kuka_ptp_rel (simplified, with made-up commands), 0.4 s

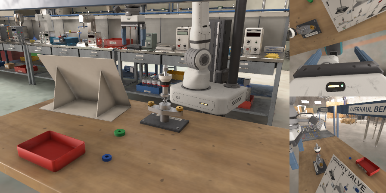R joints 23 -4 112 0 72 -23, 407 -142 316, 0 0 -100, 1 -100 0, 110. Torso joints 505. Base. Camera 1198 648 420, -70 -64 -31, -67 74 -1

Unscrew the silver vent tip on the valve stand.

PTP_REL {A1 0.41, A2 -0.23, A3 0.21, A4 0.08, A5 -0.03, A6 -0.44}
SET_base({forward 19.5, left -2.3, turn_left 8.13})
